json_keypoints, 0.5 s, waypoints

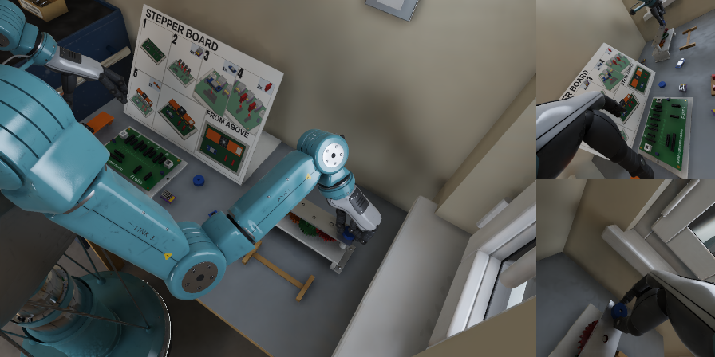R 280 -637 117, 0 0 -100, -32 -95 0, 11, tips 11 29 125, 17 64 126, 7 45 69. L 367 -15 180, 0 0 -100, -59 80 0, 96, tips 15 12 123, 21 -106 124, 4 -106 125. Base. Camera -119 -539 786, 57 12 -81, 31 -95 7
{"right": {"points": [280.5, -636.9, 237.1, 285.2, -622.5, 117.1, 275.2, -651.9, 117.2], "thumb": [11.4, 28.5, 124.7], "index": [17.4, 64.3, 125.9], "middle": [6.8, 44.7, 69.3]}, "left": {"points": [366.5, -14.9, 299.8, 332.2, 31.7, 179.7, 401.1, -61.7, 179.8], "thumb": [15.2, 12.0, 123.1], "index": [21.2, -105.6, 124.2], "middle": [4.1, -106.2, 125.3]}, "base": [0.0, 0.0, 0.000]}

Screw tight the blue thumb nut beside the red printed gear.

{"right": {"points": [281.2, -636.8, 237.8, 287.1, -618.9, 117.7, 274.8, -655.0, 117.8], "thumb": [11.4, 23.5, 124.8], "index": [18.2, 69.2, 126.0], "middle": [6.8, 44.7, 68.6]}, "left": {"points": [366.6, -14.7, 299.7, 332.3, 31.9, 179.6, 401.2, -61.5, 179.8]}, "base": [0.1, 0.0, 0.000]}
